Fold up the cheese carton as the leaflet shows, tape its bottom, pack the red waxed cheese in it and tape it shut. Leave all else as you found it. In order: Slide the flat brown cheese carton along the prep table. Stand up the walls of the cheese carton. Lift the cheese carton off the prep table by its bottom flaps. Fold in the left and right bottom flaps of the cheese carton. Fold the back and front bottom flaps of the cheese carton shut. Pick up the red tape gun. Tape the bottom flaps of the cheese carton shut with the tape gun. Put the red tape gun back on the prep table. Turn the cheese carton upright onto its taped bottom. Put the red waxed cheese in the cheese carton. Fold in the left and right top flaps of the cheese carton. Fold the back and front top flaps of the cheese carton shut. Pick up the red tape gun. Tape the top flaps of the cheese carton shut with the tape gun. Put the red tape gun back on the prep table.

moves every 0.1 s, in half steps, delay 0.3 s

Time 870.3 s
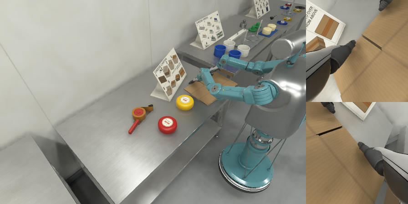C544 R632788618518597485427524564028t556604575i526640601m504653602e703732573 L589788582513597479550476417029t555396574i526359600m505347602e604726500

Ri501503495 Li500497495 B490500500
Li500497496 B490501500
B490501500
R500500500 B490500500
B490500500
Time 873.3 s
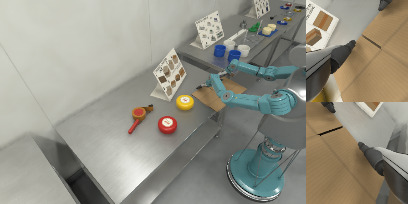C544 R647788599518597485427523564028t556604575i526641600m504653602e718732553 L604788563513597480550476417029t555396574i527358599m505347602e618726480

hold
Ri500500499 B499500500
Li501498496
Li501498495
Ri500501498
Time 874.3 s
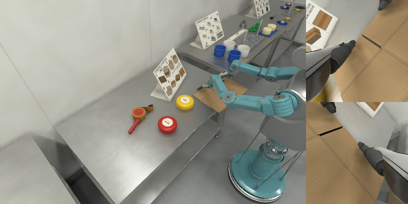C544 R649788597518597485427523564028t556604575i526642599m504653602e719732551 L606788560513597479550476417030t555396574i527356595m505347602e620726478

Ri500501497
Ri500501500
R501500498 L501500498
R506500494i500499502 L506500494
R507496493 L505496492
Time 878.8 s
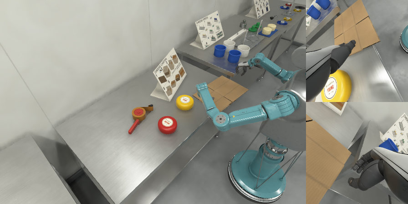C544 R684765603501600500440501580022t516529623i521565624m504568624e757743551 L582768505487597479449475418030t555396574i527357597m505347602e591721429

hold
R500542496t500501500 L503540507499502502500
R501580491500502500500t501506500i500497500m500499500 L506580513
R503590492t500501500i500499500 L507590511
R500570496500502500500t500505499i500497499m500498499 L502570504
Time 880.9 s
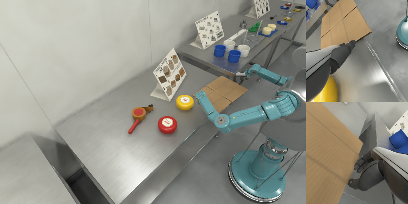C544 R682788599501600501443500582030t515525624i520570625m504569625e758750542 L585788507485597480444475421029t555396574i527357597m505349605e596729432

R486476489t502506499i502496499m500498499
R486464489500498500500t502509498i501493499m500497499 L503508502m501493493
R484456488t502506499i501495499m500498500 L502508501m502492492
R481446486500498500500t502502500e489486517 Lm502491491
R476438482501496498500t501499501i502497500m500501501e483484520 L504506500m502491491
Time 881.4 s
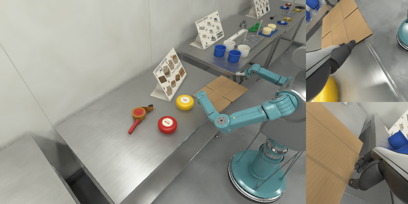C544 R681786598502600501443500582028t514526624i519570625m504569625e757750543 L585787508486597481444477420026t555396574i527357597m503353608e596729432

R468430476501496498500t502498500i502498500 L504506500m502491490
R461428469501496498500t502498500m500501500 L503504502m503490488
R453426462502498497500t501498500i502499500 L503502502
R446430455500498496500t501498501m500501500 L503502502m503490487
R437438447500496496500t501498501i502500500 Lm504490486
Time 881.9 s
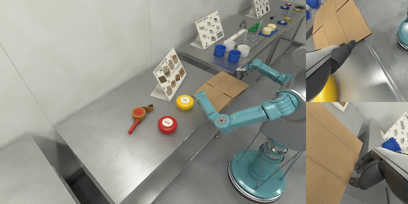C544 R678772596503600503443499582024t514529624i519568625m504567625e753747547 L584788507486597480445476420028t555396574i527357597m503350607e596729432

R430450442500496496500 L502502504m504490486
R436468444t501498500 L502502504m504490486
R442484450498496496500e450480502 Li500501501
R446490455500498496500e460470515 Li499500500
R446488455500498496500e460462520 Lm502493488
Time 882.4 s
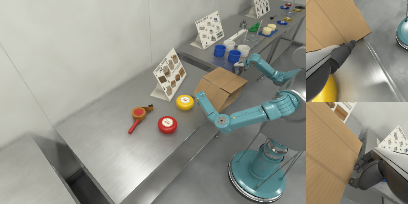C544 R665752586506600507444498583025t514527624i520568625m504568625e737742550 L583788506485597480445475420029t555396574i527357597m504348604e596729432

R442494450500498496500e456462515 L503500502504502498500i500499500m501494489
R437498449500498496500t500499500i500501500m500501500e451458510 L502504501508502495500m500494490
R437502449502500497500e450458504 L497510498511502493500
R439506450502500497500e449460499 L495512497512500491500m499496491
R442512453502500497500e450474486 L494514494514500490500m499497492
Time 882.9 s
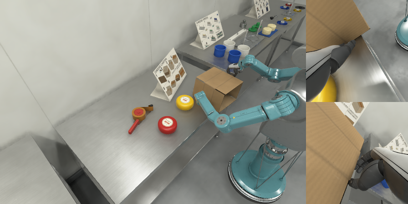C544 R651748574509599508443499582028t515526624i521568625m504568625e725735552 L584789507486597480444475421032t555396574i526357597m507343597e596729432

R445518456502498497500 L494514494514500490500m499497493
R453520462 L489512491512500491500m499499495
R462522467501500498500i501500500 L483506485511500493500m499500497
R469522474i501500501e475490484 L467488473510500495500m499501499
R473520479503500499500e480482495 L450468459508500495500m500501500
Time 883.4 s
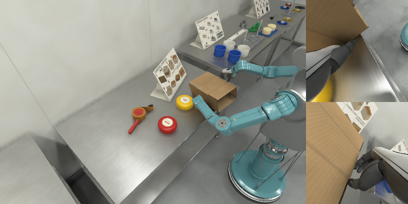C544 R635751561513599510443499582029t515525624i521570625m504569625e712726550 L583792506493599490443488419033t555396574i527356597m505341593e597731429

R479514485e487484499 L437452449505500496500m500500501
R486512489e490490496 L430440442m500502506
R492508495e494490501 L426434440m500503507
R500502500e500490507 L432436443m500503506
R521486515 L464454456m500503504
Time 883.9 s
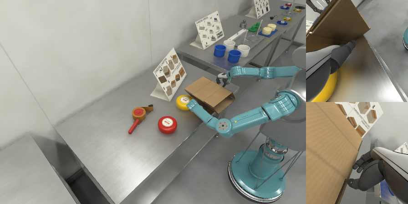C544 R627756555514598512443499582029t515525624i522570626m504569625e705724545 L573787498498600498442497418032t555396574i527356597m504343593e595728423

R543468534498500503500 L498470468m500502503
R559462549495500504500i499499499 L518482476m500501502
R568466557495500504500 L519482477
R576478564496500502500 L519482477
R582488565496500502500e585502548 L519482477
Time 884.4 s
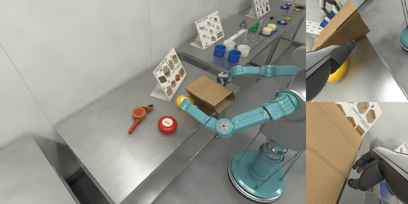C544 R630754557513599511443498582029t515525624i522570626m504569625e708722550 L561773485498600498442497418030t555396574i527356597m504346601e591720416

R584498566i500501500 L519482477
R582506565 L519482477
R583514563 L519482477
R585518560 L518480478
R589522553 L518480478
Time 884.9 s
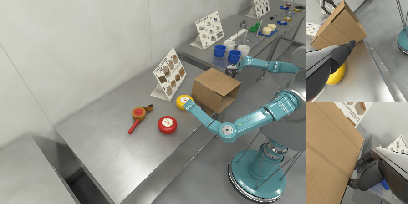C544 R650748573510599508443499582029t515525624i521569625m504569625e728723562 L566768479498600498442497418030t555396574i527356597m504347602e592717406

R592522545500500500500e601496508 L519482477
R591522528e599492503 L518482476
R583518511 L516482477
R551512501 L511488486
R521504501
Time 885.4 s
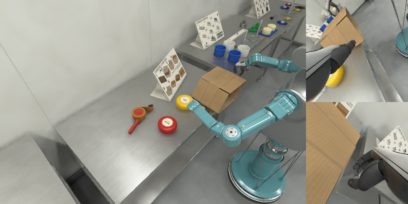C544 R673753588510599508442499582029t515525624i521569625m504569625e753724566 L571763473498600498442497418030t555396574i527356597m504347602e593711397

L500502500
hold
hold
hold
Lt503502501i500502502
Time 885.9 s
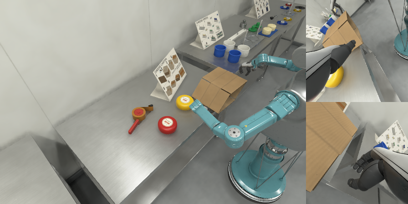C544 R685756589510599508442499582029t515525624i521569625m504569625e766723566 L574761470498600498442497418030t555396574i527356597m504347602e594707393

Lt519518511i498510510m500506506
Lt522547530i496522520m500517515
Lt501575544i495531522m500533520
Lt458591541i496524515m500535515
Lt442575523i498518509m500529509
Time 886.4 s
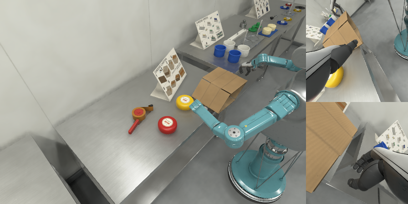C544 R685756589510599508443499582029t515525624i521569625m504569625e766723566 L574761470498600498442497418033t566404579i526362603m504350605e594707393

Lt457541507m500516504
Lt480521497
Lt490509498
R503502499503490499500t500497500i500502500m500502500 L511502505502500504500t493496500i500506501m500507500e500486493
R510506499504474498500 L533506516509502512500t495488501i500511501m500512500
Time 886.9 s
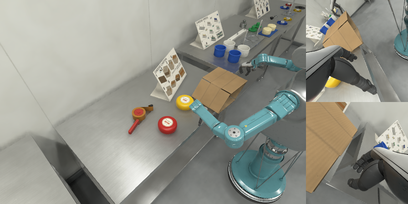C544 R685756589510599508443499582029t515525624i521569625m504569625e766723566 L574761470498600498442497418096t523505625i521396625m504392625e594707393

R520508498505462496500 L552506523514504518500i500510500
R523508498507458497500 L559508527516504519500t500491500i500506499m500511500
R520508498507456497500 L557508526517502518500i500506499m500511500
R520508498508456495500 L557510526519502519500i500510500m500511500
R521508497508458495500 L557510526519504519500t499499498i500510500m500512500
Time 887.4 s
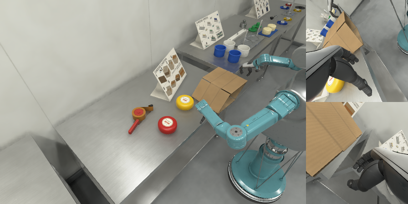C544 R687757589510599513428498569034t515522624i521571625m504571625e771721565 L581762474489599505441497419079t515500625i521408626m504404626e594703390

R521508497507458497500 L559508527516504519500t499493499i500511500m500512500
R519508495507458497500 L557508526516504519500t500490500i500511500m500512500
R521510492509458496500 L557510526517504518500t500489500i500505500m500506500
R523512486511458497500 L557510526517504518500t500489500i500506500m500504500
R523512481513458498500 L559510527516504519500t500501500i500502500
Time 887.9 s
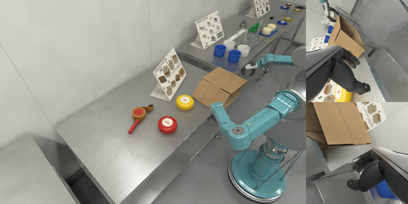C544 R692759589506597523407497536034t515522624i521571625m504571625e783716564 L595764481472594519440498420056t515492624i521421626m504422626e595698386

R522512476514460500500 L556510528518504520500t501492499i500510498m500505499
R522512469518460502500 L556510528518504520500t500499500i500501500m500501500
R521514462522462502500 L554510527516504519500t500495500
R521518454524464503500 L554510527516504519500t500493499i500502499m500501499
R523518448525466506500 L551510527515504521500t500497500i500499500m500499500
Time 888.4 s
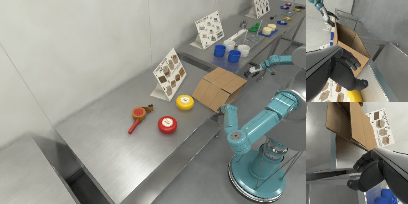C544 R698762585497593536400497498034t515522624i521571625m504571625e793709561 L609767489457584535437500422037t516482624i521431625m504430625e598709386

R523518444526468507500 L546510528511506523500
R521518440528468508500 L541510528509508524500
R519518439528468508500 L536510529507510523500
R507520439528470512500 L531512529505510522500
R487520440525472520500 L530510528504510524500
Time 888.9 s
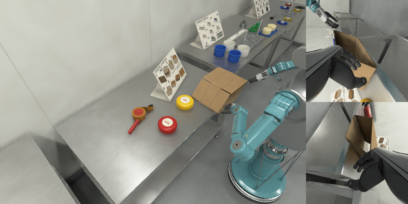C544 R703765573479582553406497466034t515522624i521571625m504571625e803703555 L622769497445569546434497425033t515477624i521429625m504429625e608730389

R459520444521476527500 L530510528504512524500
R432520451517482534500 L528510527502512523500
R414518456513486539500e473626453 L528512527502512523500
R408518459512488541500e464638428 L527512529502512523500
R428514467511492532500e467612428 L522508521501508517500
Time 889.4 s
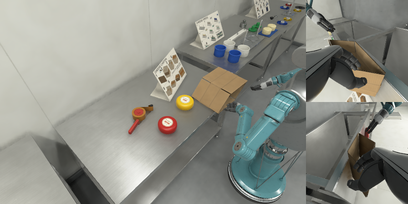C544 R698770557452563561418491444034t515522624i521571625m504571625e806708550 L630771505436554555429486431034t515478624i521429625m504428625e617742396

R466508483e482556456 L511504509502504508500
R490502496502498504500
L500500500
hold
R498500503 L498500503
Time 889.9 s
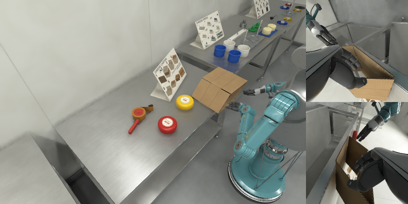C544 R681772549434544561426476437034t515522624i521571625m504571625e799736536 L635772510433544560427476436034t515478624i521429625m504428625e622748401

R485504517506502506500 L485506517504502505500
R473510533510502511500 L474512531510502511500
R470510538508502510500 L468510537508502510500
R472504534504502505500 L470504533506502506500
R471502531503502502500 L471500531
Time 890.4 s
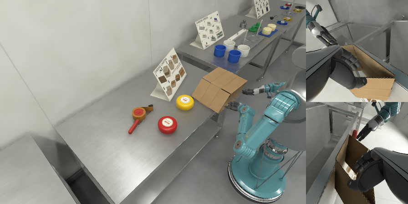C544 R679773552433540562427476436034t515522624i521571625m504571625e798738535 L633773512433541562427476436034t515478624i521429625m504428625e621748402

R473502528 L473502528502500501500
R484500518502500501500 L482502517502500501500
hold
R500500500
hold
